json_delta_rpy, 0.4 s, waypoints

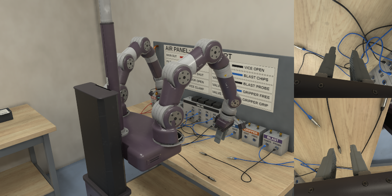R 381 -205 145, -3 26 -97, -99 -11 0, 32. L 448 229 139, 3 -25 -97, 99 13 -1, 32. Base. Camera -620 -929 802, 58 74 -34, 77 -63 -6

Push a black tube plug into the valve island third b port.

{"right": {"position": {"x": -0.6, "y": -3.9, "z": -1.2}, "rotation": {"roll": 0.3, "pitch": 0.1, "yaw": 0.0}}, "left": {"position": {"x": -0.2, "y": -3.5, "z": 1.0}, "rotation": {"roll": 0.2, "pitch": 0.0, "yaw": 0.0}}, "base": {"forward": 0.0, "left": 17.4, "turn_left": 0.1}}
